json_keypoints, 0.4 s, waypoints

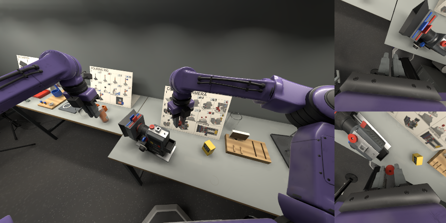R 448 -70 1145, -1 -1 -100, 43 -91 1, 24. L 479 300 1185, 0 0 -100, -18 -98 0, 12. Base. Camera 131 -3 1537, 70 -3 -71, -4 -100 0
{"right": {"points": [448.7, -68.6, 1264.9, 438.5, -50.0, 1144.7, 457.4, -90.2, 1145.1]}, "left": {"points": [478.9, 299.9, 1305.5, 476.3, 283.8, 1185.5, 482.0, 315.7, 1185.5]}, "base": [0.0, 0.0, 0.000]}

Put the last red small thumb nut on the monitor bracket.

{"right": {"points": [448.7, -3.0, 1224.5, 440.0, 1.5, 1104.5, 457.2, -9.3, 1104.5]}, "left": {"points": [478.9, 299.9, 1305.4, 476.3, 283.8, 1185.4, 482.0, 315.7, 1185.4]}, "base": [-0.1, 0.0, 0.000]}
